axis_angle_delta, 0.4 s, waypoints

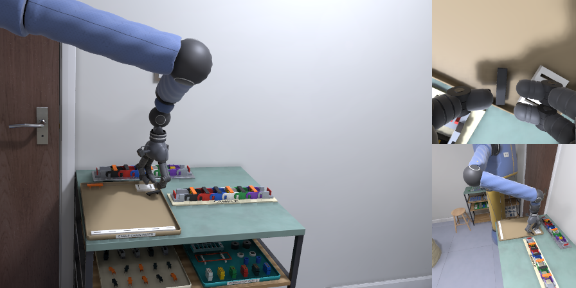R 691 -366 44, 1 4 -100, 26 96 5, 24, tips 0 -24 158, 15 23 160, -15 23 160. Base. Camera -618 -1372 717, 83 48 -29, 52 -85 10

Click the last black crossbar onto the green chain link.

position: -0.4 -0.1 -2.6; rotation: 0.04 -0.76 -0.65 0.6; thumb: 0.0 0.0 0.0; index: 0.0 0.0 0.0; middle: 0.0 0.0 0.0
base: 0.0 0.0 0.0
